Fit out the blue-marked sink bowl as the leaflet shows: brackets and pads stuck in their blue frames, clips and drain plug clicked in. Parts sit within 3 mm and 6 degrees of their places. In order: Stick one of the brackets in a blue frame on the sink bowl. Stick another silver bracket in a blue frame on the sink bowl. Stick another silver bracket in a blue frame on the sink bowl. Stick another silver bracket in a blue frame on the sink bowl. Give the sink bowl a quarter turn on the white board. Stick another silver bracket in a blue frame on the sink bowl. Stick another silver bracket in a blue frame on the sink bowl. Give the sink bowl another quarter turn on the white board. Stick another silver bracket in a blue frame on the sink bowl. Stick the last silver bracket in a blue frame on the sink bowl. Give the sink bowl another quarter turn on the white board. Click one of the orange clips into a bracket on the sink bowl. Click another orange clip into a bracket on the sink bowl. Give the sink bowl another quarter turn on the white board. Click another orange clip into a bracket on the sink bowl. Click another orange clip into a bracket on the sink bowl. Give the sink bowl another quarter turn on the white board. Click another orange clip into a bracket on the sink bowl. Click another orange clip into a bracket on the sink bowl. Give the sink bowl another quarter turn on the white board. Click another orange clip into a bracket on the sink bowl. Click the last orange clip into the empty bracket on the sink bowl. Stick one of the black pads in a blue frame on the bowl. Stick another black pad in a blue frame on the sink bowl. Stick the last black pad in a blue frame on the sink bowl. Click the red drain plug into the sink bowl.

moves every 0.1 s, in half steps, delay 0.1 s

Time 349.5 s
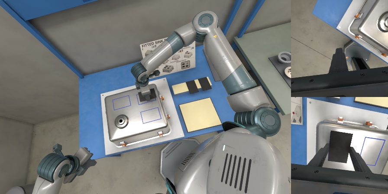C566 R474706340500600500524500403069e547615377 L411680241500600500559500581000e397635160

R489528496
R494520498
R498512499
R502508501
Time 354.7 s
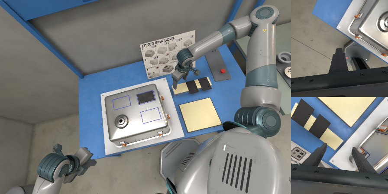C566 R537717366499600499418498442086e617623382 L411680241500600500559500581000e397635160

R613592541503560499500e605578468
R598590534503552499500e586572469
R580580527503542499500
R557564519503528499500
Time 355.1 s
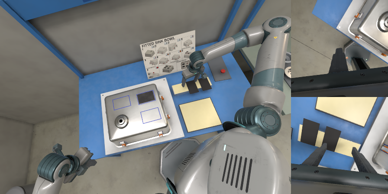C566 R552731372499600499405499468086e633635377 L411680241500600500559500581000e397635160

R540548512503518499500
R523528506
hold
R504502501500502500500
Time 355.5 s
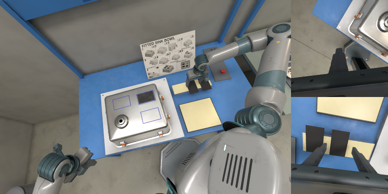C566 R558738374500600500403500478086e637638375 L411680241500600500559500581000e397635160

hold
hold
hold
hold
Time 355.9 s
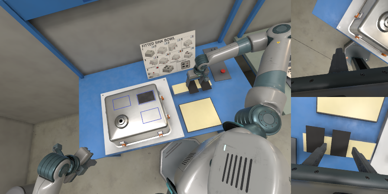C566 R558738374500600500402500478086e637638375 L411680241500600500559500581000e397635160

hold
R501498498
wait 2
R499518497
R499536497
R501552496
R501554496e483530506
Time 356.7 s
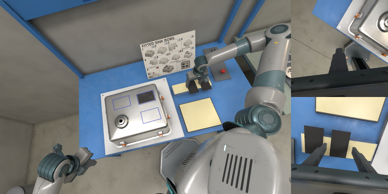C566 R558744374500600500402500478086e635639376 L411680241500600500559500581000e397635160

R501546496e485530505
R501534498e488524504
Re493516502
R501508498500500500460
